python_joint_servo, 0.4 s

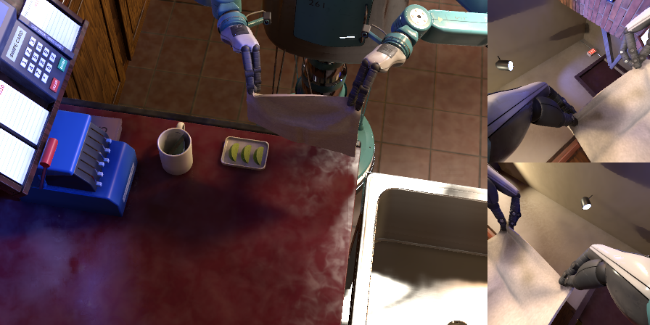R joints 131 51 -107 112 25 -37 88, 596 -136 325, 76 30 -58, 53 22 82, 0, tips 12 49 123, 21 44 123, 4 58 125. L joints 109 40 -79 109 27 -51 72, 601 75 331, 76 -30 -58, -54 21 -82, 0, tips 15 -42 126, 22 -53 126, 4 -50 126. Torso joints 352. Camera 1523 4 1612, -50 -9 -86, -17 99 0
right.servo_j([2.279, 0.882, -1.860, 1.952, 0.432, -0.637, 1.534])
right.gripper.move(0.000)
right.move_thumb(0.012, 0.049, 0.123)
right.move_index(0.021, 0.044, 0.123)
right.move_middle(0.004, 0.058, 0.125)
left.servo_j([1.909, 0.705, -1.381, 1.896, 0.479, -0.887, 1.254])
left.gripper.move(0.000)
left.move_thumb(0.015, -0.042, 0.126)
left.move_index(0.022, -0.053, 0.126)
left.move_middle(0.004, -0.050, 0.126)
torso.move(0.352)

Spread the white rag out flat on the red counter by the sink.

right.servo_j([2.280, 0.882, -1.860, 1.952, 0.434, -0.637, 1.533])
right.move_thumb(0.020, 0.081, 0.105)
right.move_index(0.018, 0.025, 0.112)
right.move_middle(0.004, 0.045, 0.120)
left.servo_j([1.909, 0.706, -1.381, 1.897, 0.479, -0.887, 1.253])
left.move_thumb(0.020, -0.083, 0.104)
left.move_index(0.018, -0.025, 0.112)
left.move_middle(0.005, -0.037, 0.117)
